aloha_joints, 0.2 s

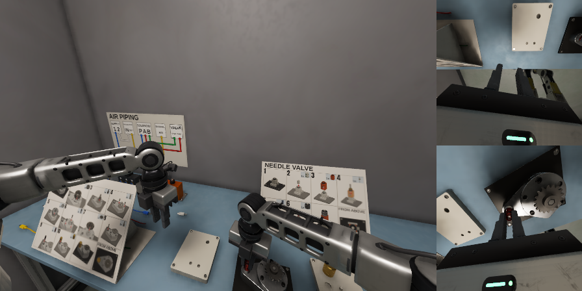R joints 78 -11 -97 62 82 -80 74, 430 119 78, 0 0 -100, 0 -100 0, 13. L joints 92 86 -88 124 92 -93 38, 329 359 213, 0 0 -100, 0 -100 0, 30. Torso joints 468. Base. Camera 121 46 564, 82 47 -33, 49 -87 0
[1.604, 1.508, -1.532, 2.161, 1.610, -1.630, 0.656, 0.27, 1.360, -0.187, -1.698, 1.075, 1.428, -1.396, 1.290, 0.11, 0.468, 0.000, 0.000, 0.000]

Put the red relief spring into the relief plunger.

[1.604, 1.508, -1.532, 2.161, 1.610, -1.630, 0.656, 0.27, 1.348, -0.189, -1.704, 1.066, 1.420, -1.386, 1.285, 0.00, 0.468, 0.000, 0.000, 0.000]
